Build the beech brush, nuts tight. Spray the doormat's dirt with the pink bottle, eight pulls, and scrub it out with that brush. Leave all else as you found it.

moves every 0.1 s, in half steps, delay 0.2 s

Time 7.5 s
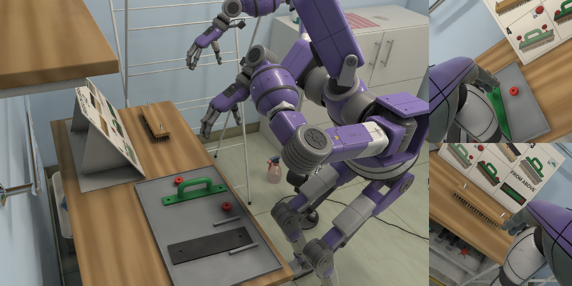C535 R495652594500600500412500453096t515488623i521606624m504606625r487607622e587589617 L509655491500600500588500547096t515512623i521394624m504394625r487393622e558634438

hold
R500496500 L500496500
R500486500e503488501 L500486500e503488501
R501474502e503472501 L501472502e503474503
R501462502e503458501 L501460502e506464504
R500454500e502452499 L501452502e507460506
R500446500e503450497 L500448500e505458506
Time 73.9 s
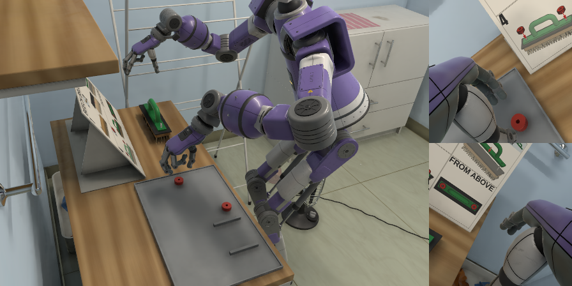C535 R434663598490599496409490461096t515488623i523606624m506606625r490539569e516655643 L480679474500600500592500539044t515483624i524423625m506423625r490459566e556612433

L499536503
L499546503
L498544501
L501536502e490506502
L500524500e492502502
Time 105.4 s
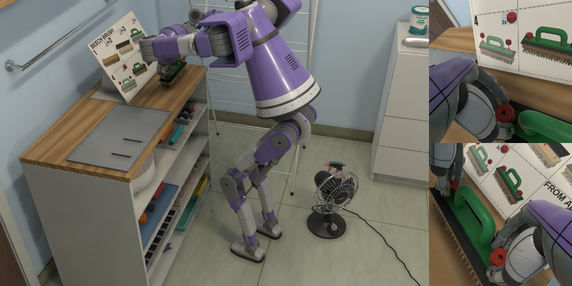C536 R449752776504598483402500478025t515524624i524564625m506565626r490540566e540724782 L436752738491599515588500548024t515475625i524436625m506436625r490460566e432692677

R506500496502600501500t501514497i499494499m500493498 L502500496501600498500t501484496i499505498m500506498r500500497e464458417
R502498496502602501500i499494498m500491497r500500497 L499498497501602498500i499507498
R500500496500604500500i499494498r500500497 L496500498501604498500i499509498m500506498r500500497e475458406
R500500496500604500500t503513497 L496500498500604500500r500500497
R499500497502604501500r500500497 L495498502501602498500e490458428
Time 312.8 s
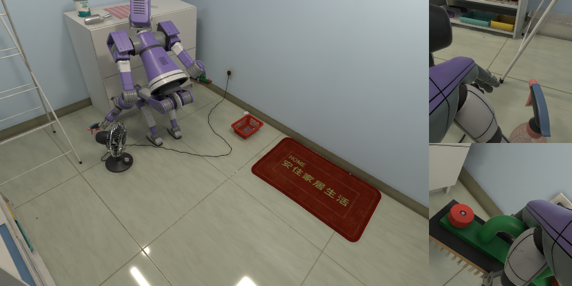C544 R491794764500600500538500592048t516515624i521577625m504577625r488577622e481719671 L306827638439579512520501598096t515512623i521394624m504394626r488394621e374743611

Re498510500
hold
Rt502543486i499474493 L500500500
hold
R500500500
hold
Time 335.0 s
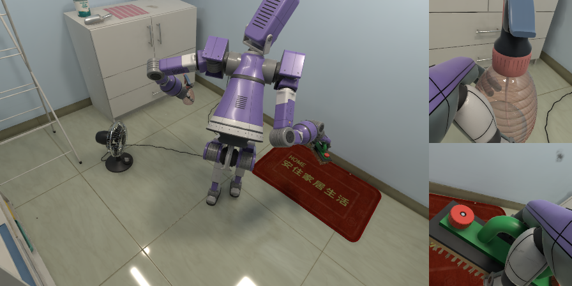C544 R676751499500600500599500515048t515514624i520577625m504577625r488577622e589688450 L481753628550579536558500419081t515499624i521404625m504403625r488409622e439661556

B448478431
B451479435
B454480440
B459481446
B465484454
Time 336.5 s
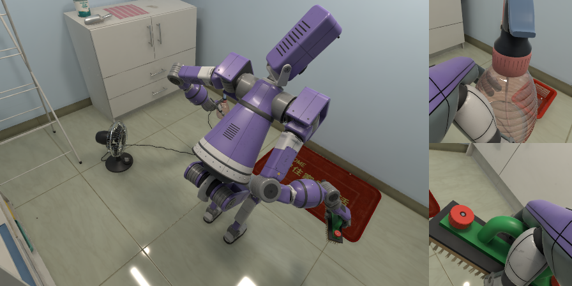C544 R657751396500600500596500472048t515514624i520577625m504577625r488577622e560688392 L533753595560579511519500402081t515499624i521404625m504403625r488409622e463660548

hold
R521510539500488500500e530498478 L531514484500514500500
R544522577500476500500e567498455 L564528469500528500500
R555526596500470500500e585510460 L582534464500534500500
R555526598500468500500e585526482 L583536462498534500500
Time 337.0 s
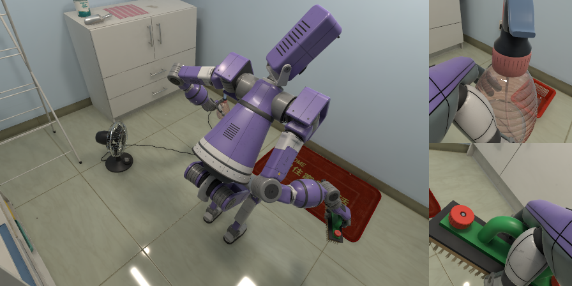C544 R658752398500600500597500475048t515514624i520577625m504577625r488577622e562688390 L536754594561579509515500401081t515499624i521404625m504403625r488409622e464662547

R551526597500470500500e576536501 L579536460498534500500
R549528597500468500500 L579538458498536500500
R539528597500468500500 L579536460498536500500
R531528600500468498500 L579534462498534498500
R521530603502466498500 L574532465498530498500
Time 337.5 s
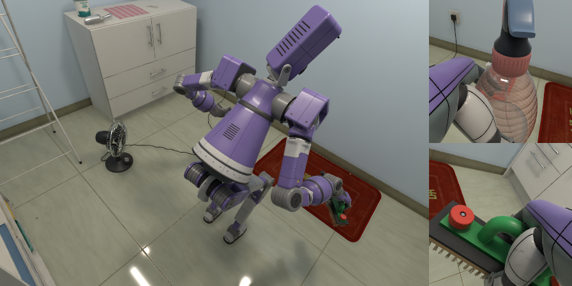C544 R673760426500600499600500506048t515514624i520577625m504577625r488577622e587697387 L559765582560579487481499402081t515499624i521404625m505403626r488409622e473679549

R509530604502466500500 L562528469500526500500
R498532606500466500500 L545518479500520500500
R488534605500468500500 L525510488500512500500
R481534604502468500500 L510504495
R477532602502468500500
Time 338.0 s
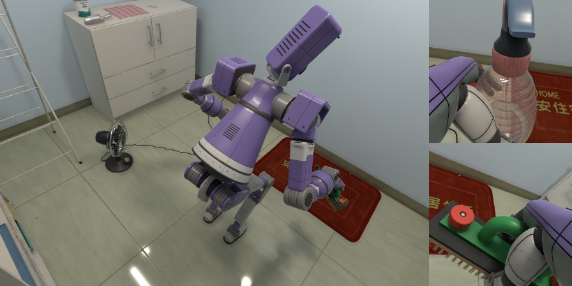C544 R676768451500600499595500532048t515514624i520577625m504577625r488577622e598703394 L574772574556578474459498409081t515499624i521404625m505403626r488409622e481687551

R475530594500468500500 L500500500
R478524580500474500500
R484518557502482500500
R490508533502490500500
R495502514
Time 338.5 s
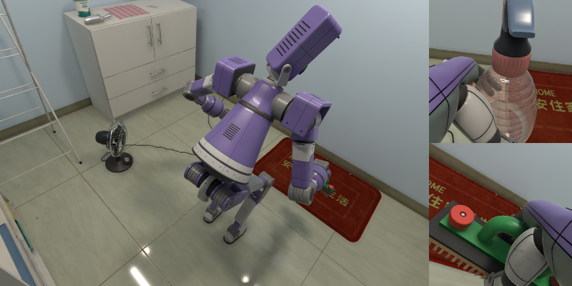C544 R671777476500600499582500557048t515514624i520577625m504577625r488577622e606710405 L576773573555579472458498409081t515499624i521404625m505403626r488409622e482688552

R498498504500498500500
Lt503454493i498528500m500516499
hold
R500498500
R500504500 L500506500
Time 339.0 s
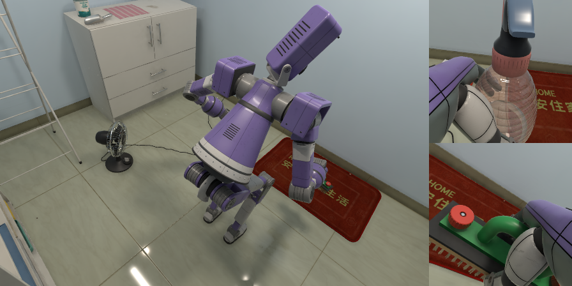C544 R669778480500600500579500561048t515514624i520577625m504577625r488577622e607711406 L576773573556579472458498409081t515499624i520404625m504403625r488409622e482688552

R500516500e500516500 L500518500e505510512
R500528500e500532500 L498530500e505518520
R498540498500500502500e498542500 L498540500498500502500e503530520
R500546498e496546504 L498548500e505538514
R500554498e496548506 L500554500e507546510
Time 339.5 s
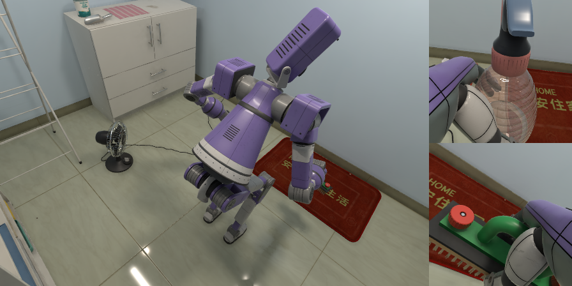C544 R669783480500600500579500561048t515514624i520577625m504577625r488577622e607716407 L575778573555579472458498409080t516499624i520404625m504403625r487409622e483692554

R500548500e498546504 L500550500e505544510
R500544502e498544502 L500546498e503542510
R500540500e498544500 L500540500t501454493i500528500r501505500e501538512
R500538500e498544500 L500540502e501538512
R500540500e500544500 L500542502e503538512
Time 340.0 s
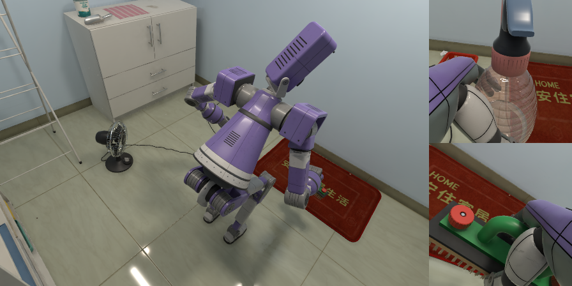C544 R669796480500600500579500561048t515514624i520577625m504577625r488577622e607726408 L575790573555579472458497409080t516499624i520404625m504403625r487409622e485701556

R500542500e500542502 L500542500e503540510
R500538500e500542502 L500538500e501538508
R500538502e498542502 L500540500e503540508
R502538502e500540502 L500540502e503538508
R502538500e500538502 L500540502e502538506
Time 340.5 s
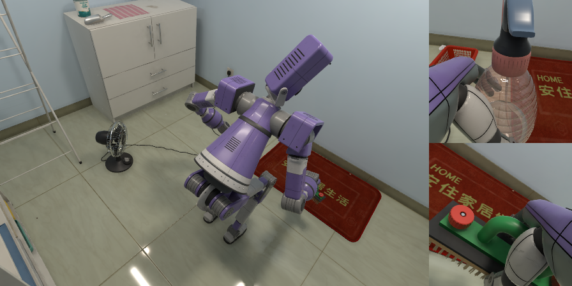C544 R669808480500600500579500561048t515514624i520577625m504577625r488577622e606740408 L575802573555579472458497409080t516499624i521404625m504403625r487409622e485714560

R500538500e498536502 L500538500502500498500e502536506
R500538500e496536504 L502538500e502536504
R500536502e496534504 L502538500e504536502
R500536502e496532504 L500538500e504536500
R500534500500500498500e496528504 L498536500e502532500
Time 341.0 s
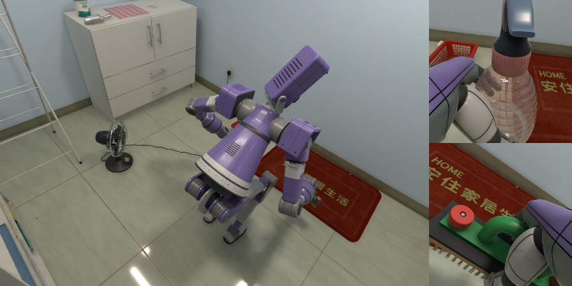C544 R670818480500600500579500561048t515514624i520577625m504577625r488577622e606749409 L576812573555578472458498409080t516499624i521404625m504403625r487409622e486723561

R500528498e496524502 L500530500e502528500
R500518500e496518502 L500520500e502520500
R500508500
L498502500
hold
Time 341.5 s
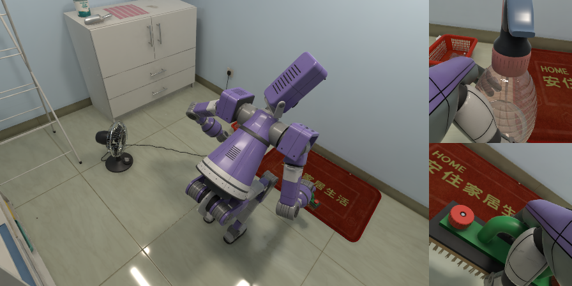C544 R670826480500600500579500561048t515514624i520577625m504577625r488577622e605755410 L576820573555578472458498409080t516499624i521404625m504403625r487409622e487729561

hold
hold
R496540494 L515500485488502501500
R489584489500502500500t503543486i501475494r499494499 L530502470476506500500
R485606487 L537502463470506498500t500454493
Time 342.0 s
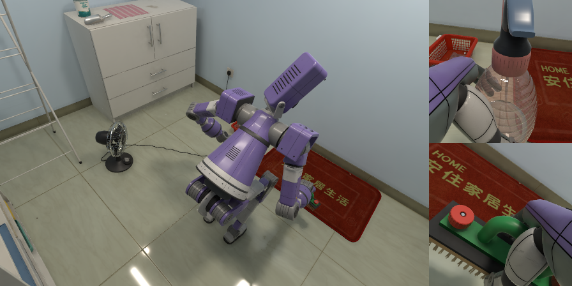C544 R670826480501600500579499561048t515514624i520577625m504577625r488577622e605755411 L576820573555578472458497409080t515499624i521404625m504403625r487409622e487730561

R487604489 L535504461468506500500
R489602489 L535504461468508500500
R491602491 L535504461470508500500
R493604492 L535502459470506498500
R498600496 L535502461470506500500
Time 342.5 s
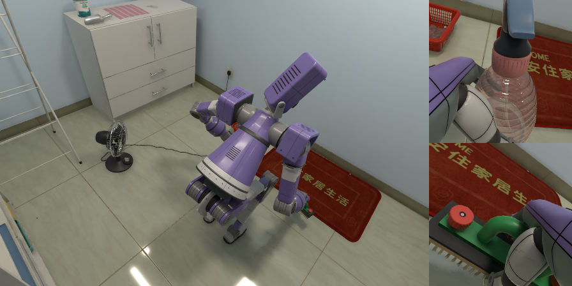C544 R667851477500600500579500561048t515514624i522577625m504577625r487577622e605759419 L584821563553569451453476415080t514499624i521404625m504403625r487409622e493731566

R498566500 L533504464470506500500
R498536500500502500500 L537504461470506500500
R500514498 L535506457470506500500
R500508498 L537510455472508502500
L532522446478510508500t503454493
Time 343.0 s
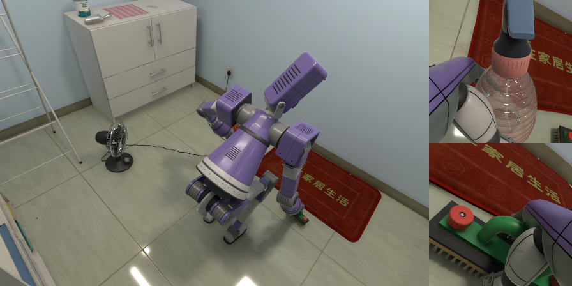C544 R666872476501600501580499560048t515514624i522577625m504577625r487577622e614764434 L594821551550550429448452429080t514499624i521404625m504403625r487409622e506734573

L524530442487510511500
L513522459495506508500
L505510486
hold
hold
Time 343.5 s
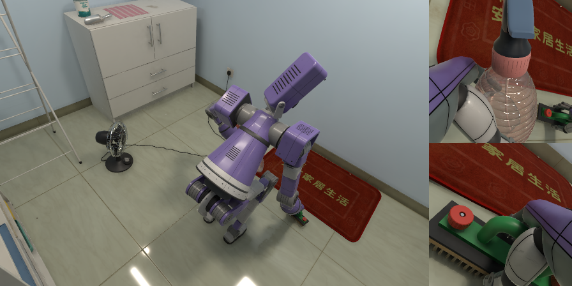C544 R666873476501600500580499560048t515514624i522577625m504577625r487577622e614764435 L600826539543542420447440440080t515499624i521404625m504403625r487409622e518737575

Le496502498
Le494502496
Le489504493
Le489506491
L498500500500500502500e485510487
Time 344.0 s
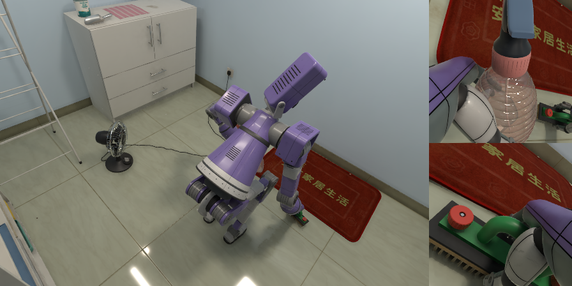C544 R666873476500600500580499560048t515514624i522577625m504577625r487577622e614764435 L600826539543542420447440440080t515499624i521404625m504403625r487409622e518738575

Rt504543486i498475494r501493499 Le479512481
Le478516476
L500500500e478520470
R500500500t502529493i499483496m500492498r500495499 L500506494502500502500e477522466
Rt500507500i500496500m500498500r500499500 L498520478505504508500e492526467
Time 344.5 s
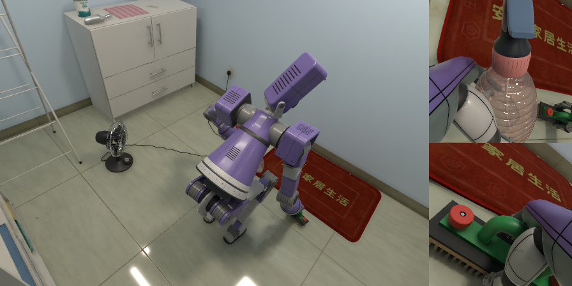C544 R666873476500600500580499560048t515514624i521577625m504577625r487577622e614764434 L600826539542542420448439440080t515499624i521404625m504403625r487409622e512741569

Rt500499500i501501500m500501500r500501500 L497532462509506511500e497534458
Rt500499500i501502500m500502500r500502500 L497542454513506517500e500540448
Rt500499500i500502500m500502500r500503500 L496552448516508521500e506546437
Rt500499500i500502500m500503500r500503500 L498558444518508523500e515548433
Rt500494499i500506500m500506500r500506500 L498562438518510523500
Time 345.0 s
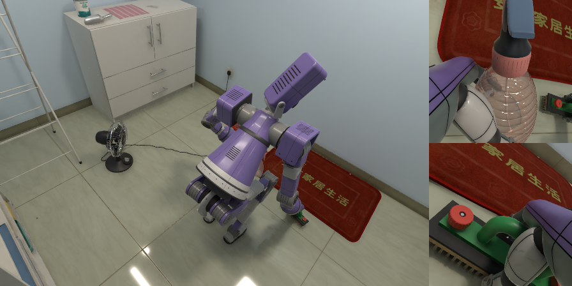C544 R666873476501600500580499560052t515511624i522579625m504579625r487578622e614764435 L599832532536550421450438439080t515499624i521404625m504403625r487409622e511748561

R500486500t500491499i500511500m500512500r500511500 L498558440518510523500
R500448500t500488500i500515500m500515500r500515500 L498552446516508521500
R500410500t500489500i499513500m500513500r501513500 L499542454513506517500e531524460
R502394500t500494501i499506500m500507500 L500528468511506511500e525512482
R500396502502500504500m500501500r500502499 L501514484506504506500e518506495
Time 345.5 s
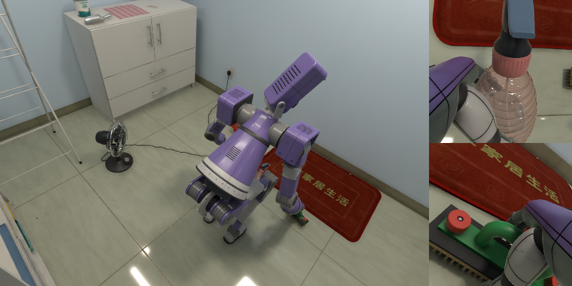C544 R666868476500600500580499560073t515503624i522590626m504591625r487590622e611764430 L598848517518566427458438434080t515499624i521404625m504403625r487409622e517759545

R489404513505502514500t500495500i500504500m500505500r500505500 L499506492t504454493i498529500m500515499r502505500e508502499
R478422526508504522500t500493499i500507499m500507500r500507500 Le502502500
R471448536510506529500
R469468540512508533500
R469480540513508535500
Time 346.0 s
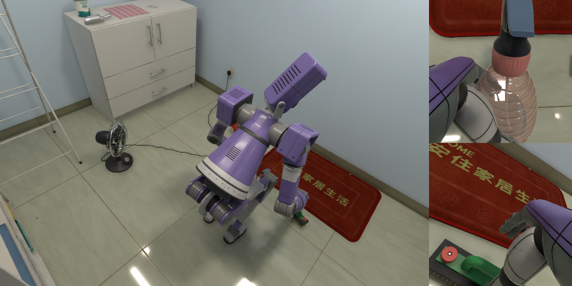C544 R664843479493600503581504559094t515492624i521601625m504601625r487602622e605757414 L598852513512570430460439432080t516499624i520404625m504403625r488410622e521761542

R469484542513508535500
R471484540511508535500 Lt501454493r501504500
R467484540511508535500
R469484540512508533500
R469484540513508535500
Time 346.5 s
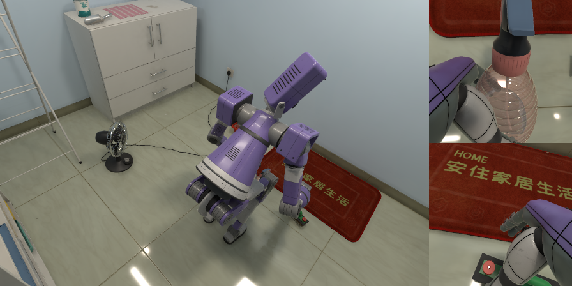C544 R654837490463592515581524554096t515489624i521604625m504604625r488604622e611757414 L598852513512570430459439432080t517499624i520404625m504403625r488410622e521761542

R469484540513508535500 Lt500454493i500529500
R467484540510508533500
R467484542510508533500
R467486542513508535500
R469488538512508533500
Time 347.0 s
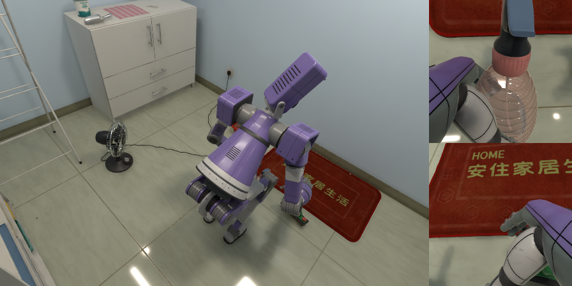C544 R645832501439574527574542552096t515489624i521604625m504604625r488604622e614759419 L598852513512570430459439432080t516499624i521404625m504403625r488409622e521761542

R469486538510508533500
R469488536510508531500
R472490532510506525500
R481494521507504518500
R491496511503502510500
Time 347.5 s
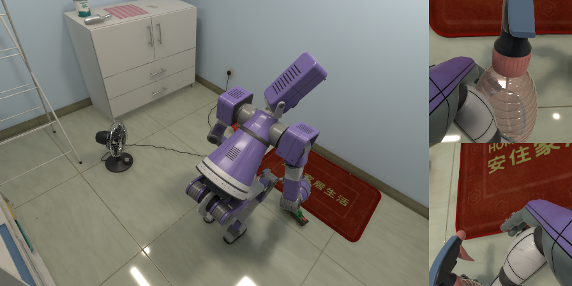C544 R635827512422550539563558552096t515489624i521604625m504604625r488604622e615762426 L598852513512570430459439432080t515499624i521404625m504403625r488409622e521761542

R496498504
hold
hold
R479510514
R456520525498498498500
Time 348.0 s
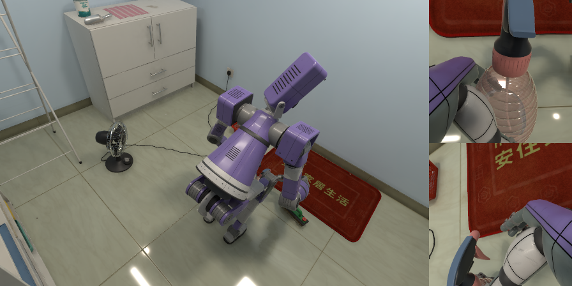C544 R632826515419542541559562553096t515489624i521604625m504604625r488604622e614763428 L598852513512570430459439432080t515499624i521404625m504403625r488409622e521761542

R444526532496498498500
R446528530e481506519
R446528528e489504515
R448526526e497502510
R457522521e501502508
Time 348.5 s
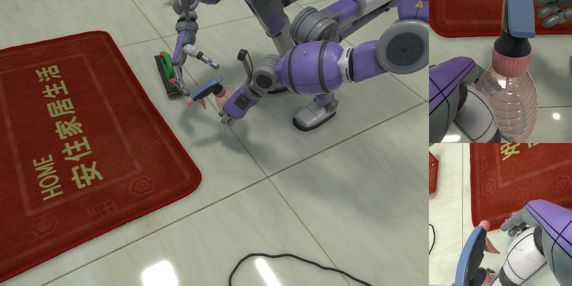C552 R504647413568543440430562465096t515489624i521604625m504604625r488604622e539580497 L529668416506570571557439555080t515499624i521404625m504403625r488409622e596576368

R522516479e496502495
R513510489e499502496
R508506493
hold
hold
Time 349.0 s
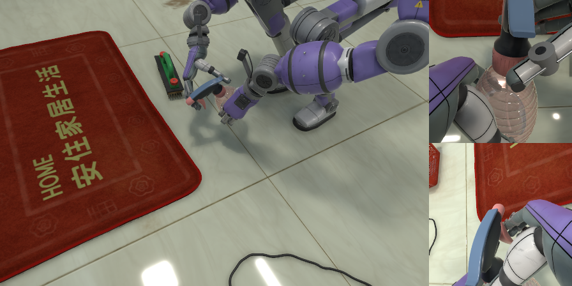C552 R511652407568543440430562465096t515489624i521604625m504604625r488604622e538580495 L529668416506570571557439555080t515499624i521404625m504403625r488409622e596576367

hold
Rt500507501i500493501m500495500r500496500
Lt500455493
Rt500506500i500494500m500495500r500496500
Rt500504500i500496500m500495500r500496500
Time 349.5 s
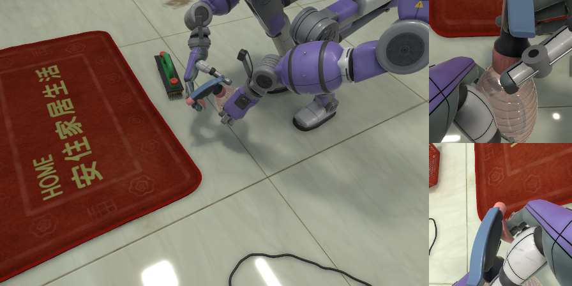C552 R512652407568543440430562465093t515493624i521600625m504602625r488602622e538580495 L529668416506570571557439555080t515499624i521404625m504403625r488409622e596576367

Rt500504500i500496500m500495500r500496500
Rt500506500i500495500m500495500r500496500
Ri500496500m500501500r500496500
Rt500502500i500496500m500501500r500496500
Rt500515501i500493501m500495500r500498500
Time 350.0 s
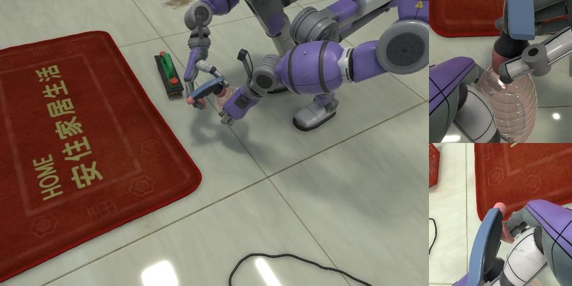C552 R512652407568543440430562465080t515500624i521593626m504596625r488597622e538580495 L529668416506570571557439555080t514499624i521404625m504403625r488409622e596576368

Rt501533498i500483500m500489500r500496500
Rt502546493i499475499m500485499r500493501 Lt503455493r501506500
hold
R496500499501500502500t502544490i500474497m500489499r500494500
R496502499t502543489i500474496m500492499r500495499
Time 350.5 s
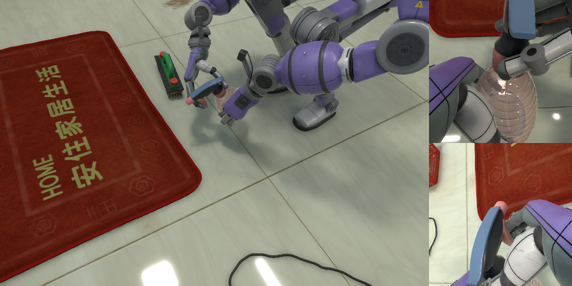C552 R512652407568543440430562465067t516507625i521588626m504590625r488592622e539580495 L529668416506570571557439555080t514499624i521404625m504403625r488409622e596576367

Rr500495499 L501498502498500501500
Rr500494500
R496500499i500477497r500494500
Rt501523497i500488499m500497499r500498500
R496500499t501500500i500499500m500499500r500503500
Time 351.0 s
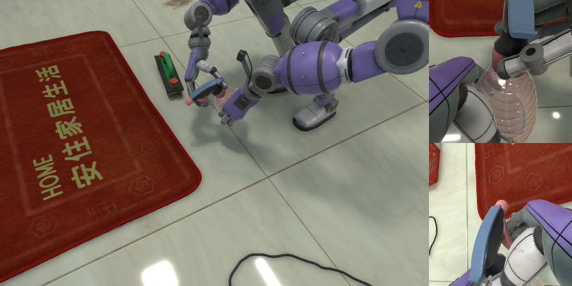C552 R512652407569543441431563465061t516509625i520584625m504585625r488584621e538580495 L529668416507570571557438555080t514499624i521404625m504403625r488409622e595576367

Rt500499500i500501500m500501500r500505500 Lt504455493
Rt500500501i500501500m500501500r500504500
Rt500503500i500501500m500499500r500502500
Rt500503500i500501500m500499500r501501500
Rt500498500i500507500m500504500r501507500
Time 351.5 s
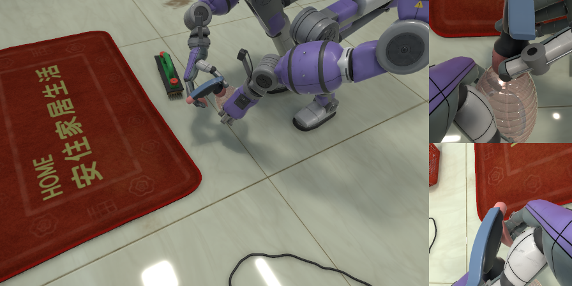C552 R511652407568543441430562465073t516501625i521588625m504590625r487589622e538580495 L529668416507570571557439555080t514499624i521404625m504403625r488409622e596576368

Rt500493500i500511500m500509500r501511500
Rt500517501i500489501m500493500r500492500
Rt501536497i500475499m500485499 Lt504455493r501504500
Rt503549491i500467496m500480498
Rt502545491i499473497m500487499r500497500
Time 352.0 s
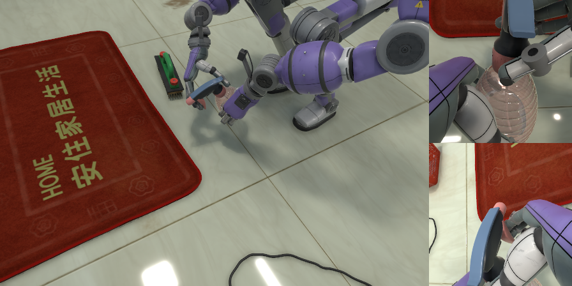C552 R512652407568544441430562465076t515503625i521591626m504595625r487593622e538580495 L529668416506570571557439555080t515499624i521404625m504403625r488409622e596576368

Rt502544489i499473496m500490499r500495500
hold
hold
hold
Rt501523497i500486499m500496499r500499500
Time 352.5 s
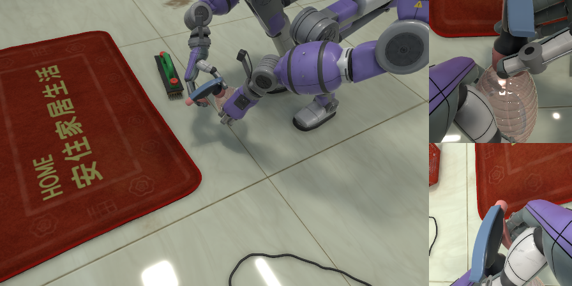C552 R512652407568543441430563465061t516509625i520585625m504585625r487582622e538580495 L529668416507570571557439555080t516499624i521404625m504403625r488409622e596576367

Rt500501500i500500501m500500501r500501500
Rt500499500i500501500m500501500
Rt500501500i500502500m500501500r500502500
R499500498t500502500m500499499r500501500
R501498497i500501500m500499500r501501500 Lt502455493
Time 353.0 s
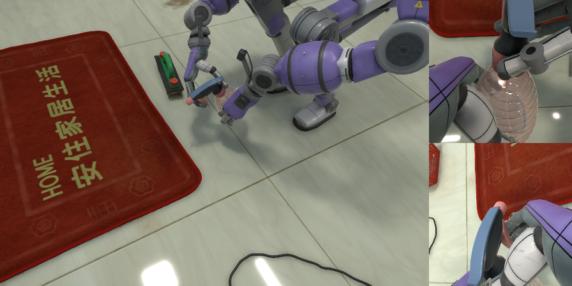C552 R512652407568543441430562465070t516503625i521588625m504589626r487584622e538580495 L529668416507570571557439555080t516499624i521404625m504403625r488409622e596576367

Rt500497500i500506500m500504500r501509500
R501500502t500494500i500511500m500508500r501511499
Rt500494500i500510500m501507500r501511499
Rt500517501i500488501m500494500r500499500
Rt501537498i500474500m500486500r500494501
